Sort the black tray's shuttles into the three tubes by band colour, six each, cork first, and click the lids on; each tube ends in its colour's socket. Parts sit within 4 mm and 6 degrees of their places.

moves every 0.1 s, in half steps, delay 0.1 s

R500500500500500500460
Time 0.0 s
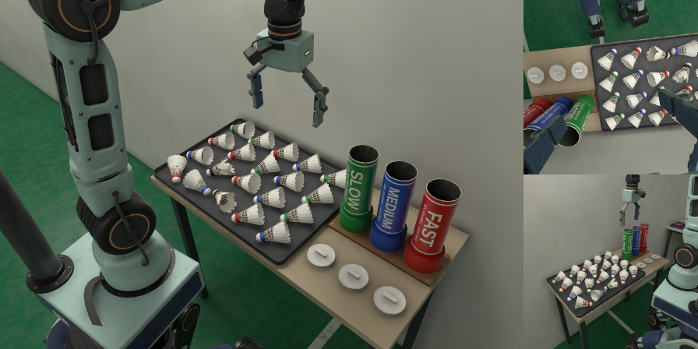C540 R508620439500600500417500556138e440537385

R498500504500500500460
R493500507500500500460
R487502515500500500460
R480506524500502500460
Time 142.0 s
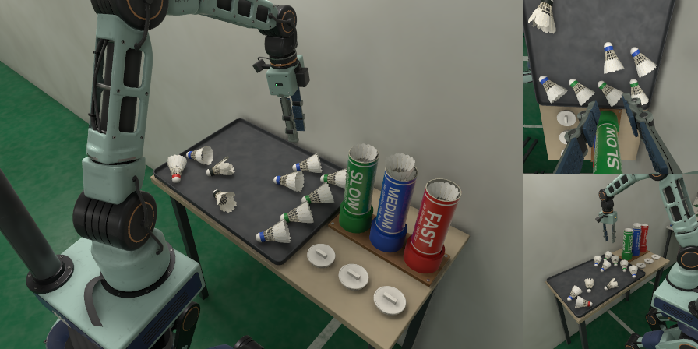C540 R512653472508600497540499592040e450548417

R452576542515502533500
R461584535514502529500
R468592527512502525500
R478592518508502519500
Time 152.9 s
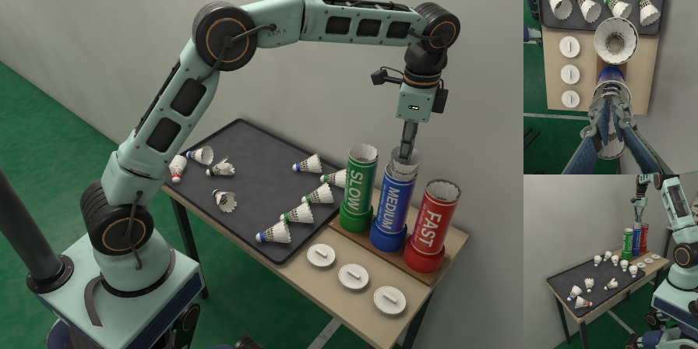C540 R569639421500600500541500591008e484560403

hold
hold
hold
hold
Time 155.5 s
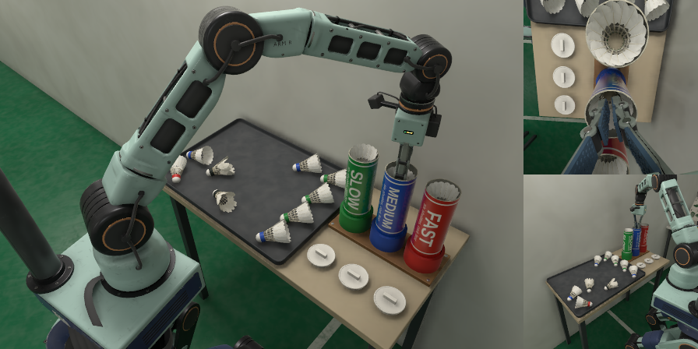C540 R570653422500600500541500591007e486562405

R500506500
R500506500
R500506500
R500506500
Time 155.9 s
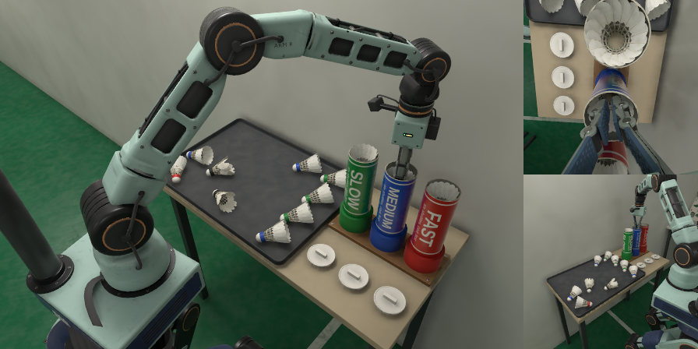C540 R570655422500600500541500591007e486562405

R500506500
R500506500
R500506500
R502506500
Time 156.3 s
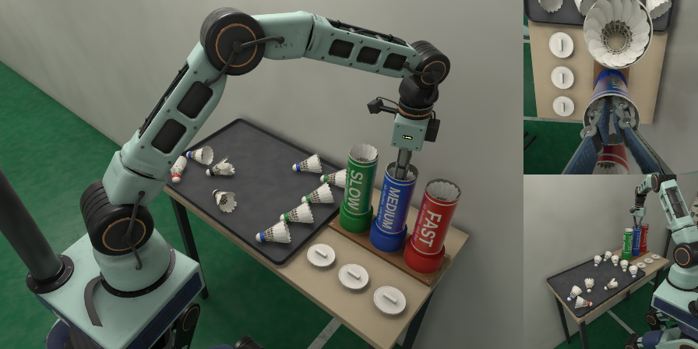C540 R570656422500600500541500591007e486563405

R502506502
R500506500
R500506500
R500508500
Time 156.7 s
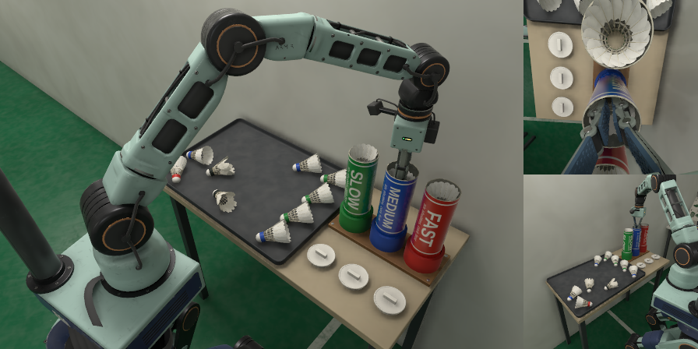C540 R570657422500600500541500591007e487563405

R500506500
hold
R500502500
hold
hold
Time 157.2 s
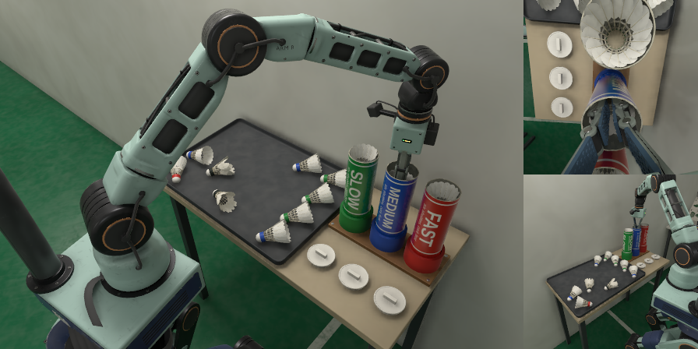C540 R570658422500600500541500591007e487563405

hold
R498504500
R498506500
R498506500
R500506500
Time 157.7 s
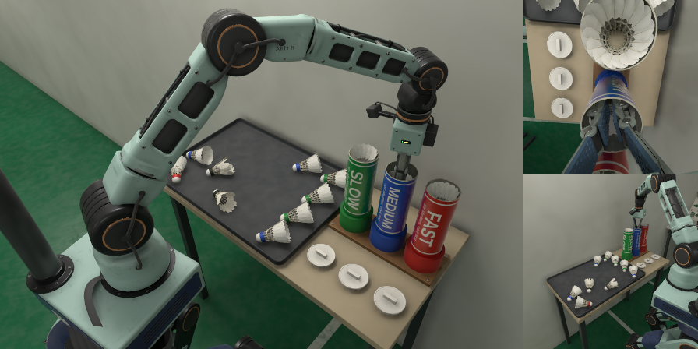C540 R569659422500600500541500591007e487563405

R500506500
R500508500
R500508500
R500508500
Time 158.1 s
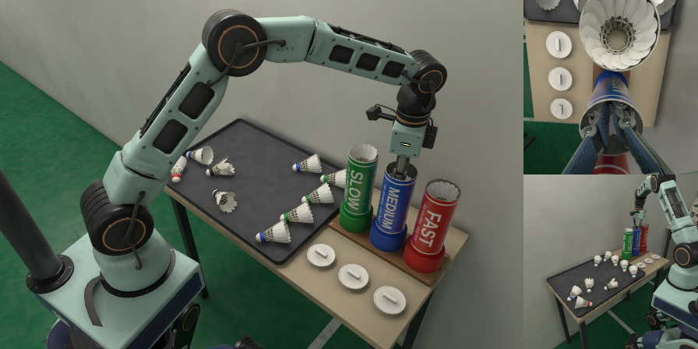C540 R569660422500600500541500591007e487563406

R500508500
R500508500
R500508500
R500506500
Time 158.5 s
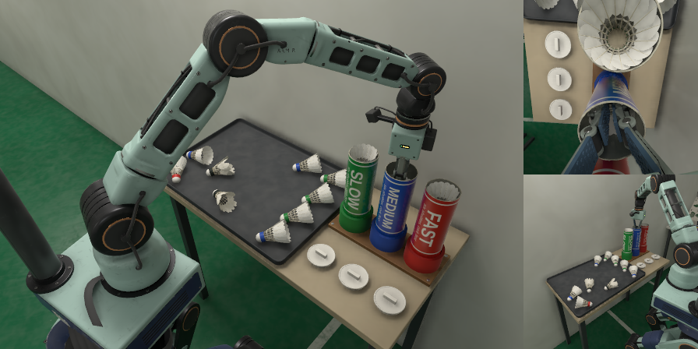C540 R569662422500600500541500591007e487564406

R500506500
R502506500
R500506500
R500506500
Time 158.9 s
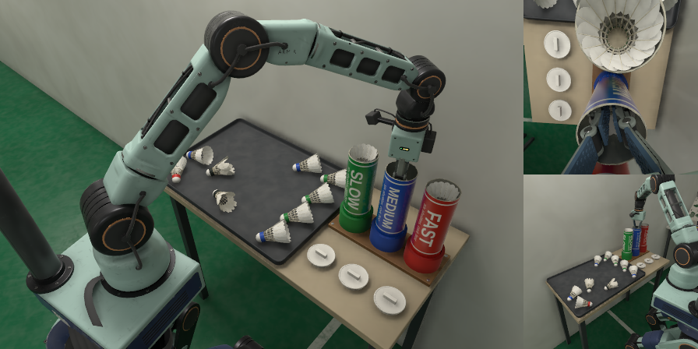C540 R569663422500600500541500591007e488564406

hold
R500502500
hold
hold
R500500500500500500495
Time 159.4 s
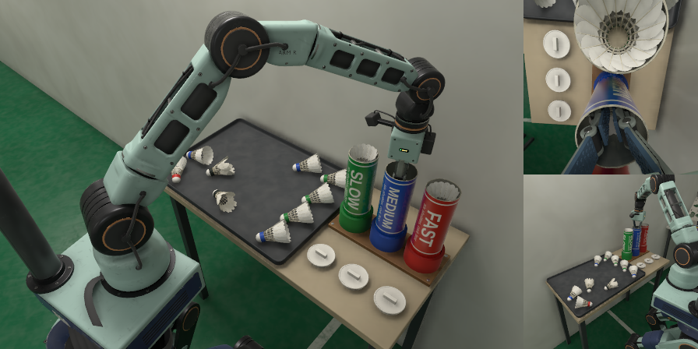C540 R569664422500600500541500591007e488564406

hold
R500500500500500500495
hold
hold
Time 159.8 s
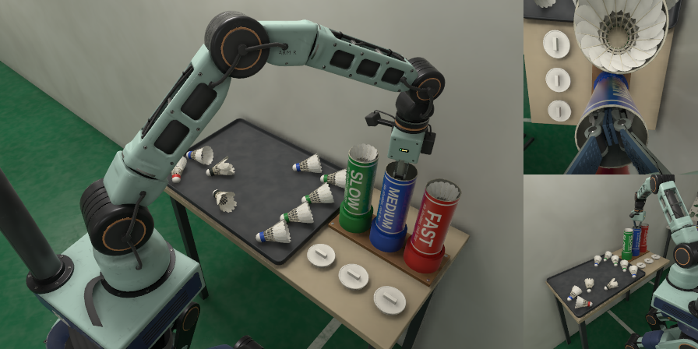C540 R569664422500600500541500591000e488564406

R500498500
R500494500
R500490500
R502488500
R502486500
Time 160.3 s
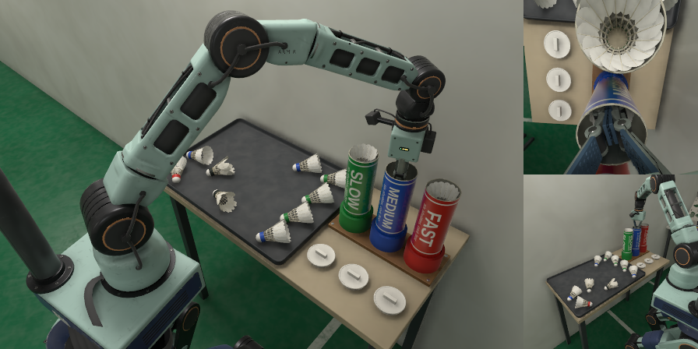C540 R569662422500600500541500591000e487564406

R500482500
R498480500
R500480500
R500488500
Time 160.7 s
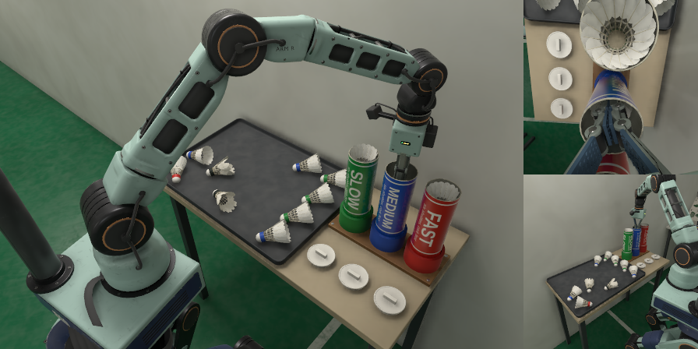C540 R569658422500600500541500591000e486563405

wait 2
R500500500
hold
R500494500
R500488500
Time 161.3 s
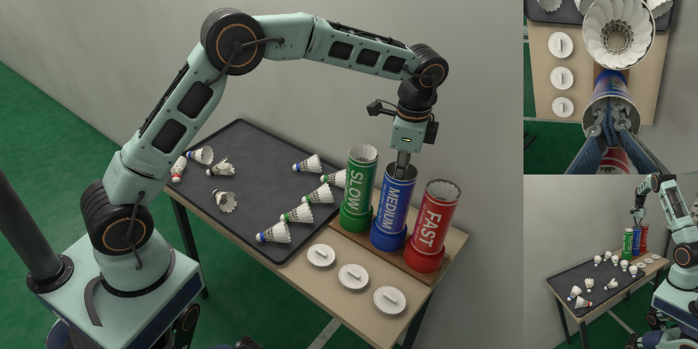C540 R569657422500600500541500591000e486563405

R500476500
R500466500
R500456500
R500452500
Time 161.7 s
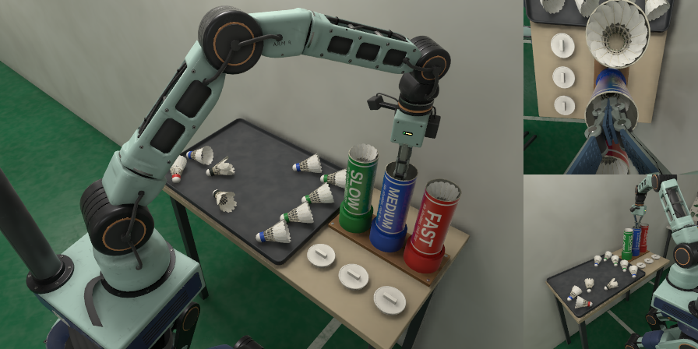C540 R569651422500600500541500591000e485561404

R500450500
R498448500
R492452503
R483456509
